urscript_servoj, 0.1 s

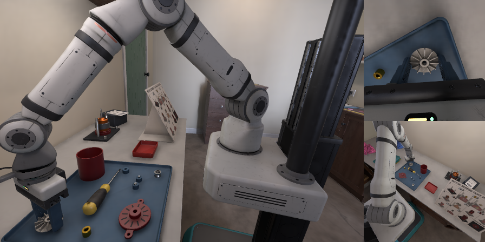R joints -40 49 92 0 39 -37, 511 379 801, 0 0 -100, 98 -22 0, 53. Torso joints 484. Base. Camera 156 613 1164, 19 -93 -31, -97 -22 6
servoj([-0.6998, 0.8556, 1.6047, -0.0072, 0.6822, -0.6454])
rq_move(132)
set_torso([0.484])
set_base([0.000, 0.000, 0.0000])

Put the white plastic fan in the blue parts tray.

servoj([-0.7002, 0.8621, 1.6049, -0.0072, 0.6757, -0.6449])
rq_move(143)
